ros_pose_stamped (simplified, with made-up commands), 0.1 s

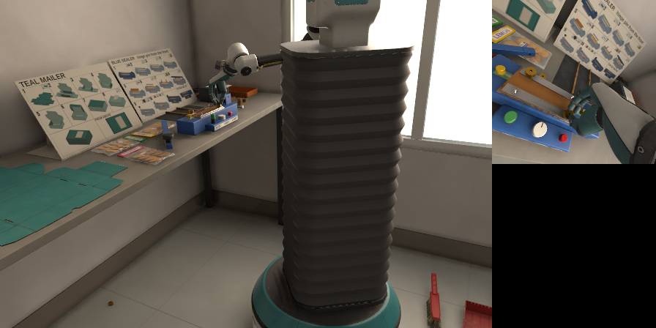R 338 -449 870, 1 0 -100, 72 -69 0, 7, tips 12 39 122, 23 61 124, 6 61 124, -10 42 58, -22 41 53. Base. Camera 394 1232 1277, -9 -92 -38, -99 11 -5
pose: {position: {x: 0.3380, y: -0.4489, z: 0.8701}, orientation: {x: 0.920, y: 0.392, z: 0.003, w: 0.001}}
gripper: {position: 0.0067}
thumb: {thumb_x: 0.0119, thumb_y: 0.0393, thumb_z: 0.1216}
index: {index_x: 0.0232, index_y: 0.0611, index_z: 0.1244}
middle: {middle_x: 0.0063, middle_y: 0.0609, middle_z: 0.1242}
ring: {ring_x: -0.0101, ring_y: 0.0419, ring_z: 0.0576}
little: {little_x: -0.0219, little_y: 0.0411, little_z: 0.0526}
base: {forward: 0.0000, left: 0.0000, turn_left: 0.000}

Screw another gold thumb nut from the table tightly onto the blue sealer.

pose: {position: {x: 0.3378, y: -0.4477, z: 0.8660}, orientation: {x: 0.989, y: 0.148, z: 0.000, w: -0.001}}
gripper: {position: 0.0062}
thumb: {thumb_x: 0.0154, thumb_y: 0.0382, thumb_z: 0.1226}
index: {index_x: 0.0231, index_y: 0.0598, index_z: 0.1244}
middle: {middle_x: 0.0063, middle_y: 0.0589, middle_z: 0.1242}
ring: {ring_x: -0.0100, ring_y: 0.0420, ring_z: 0.0585}
little: {little_x: -0.0211, little_y: 0.0406, little_z: 0.0538}
base: {forward: 0.0000, left: 0.0001, turn_left: 0.000}
